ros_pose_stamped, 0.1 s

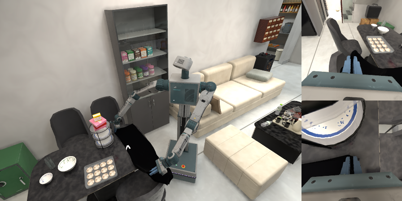R 230 -849 776, 23 -29 -93, -65 -76 8, 9. L 824 -159 1050, 46 -75 -47, -85 -52 -1, 6. Camera 1448 114 2162, -79 -28 -55, -28 96 -8
right_pose: {position: {x: 0.2305, y: -0.8486, z: 0.7760}, orientation: {x: 0.924, y: -0.333, z: 0.161, w: 0.100}}
right_gripper: {position: 0.0094}
left_pose: {position: {x: 0.8239, y: -0.1590, z: 1.0499}, orientation: {x: 0.747, y: -0.422, z: 0.450, w: 0.250}}
left_gripper: {position: 0.0061}

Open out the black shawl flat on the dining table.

right_pose: {position: {x: 0.2276, y: -0.8521, z: 0.7769}, orientation: {x: 0.924, y: -0.333, z: 0.160, w: 0.100}}
right_gripper: {position: 0.0284}
left_pose: {position: {x: 0.8240, y: -0.1589, z: 1.0502}, orientation: {x: 0.747, y: -0.421, z: 0.450, w: 0.250}}
left_gripper: {position: 0.0068}
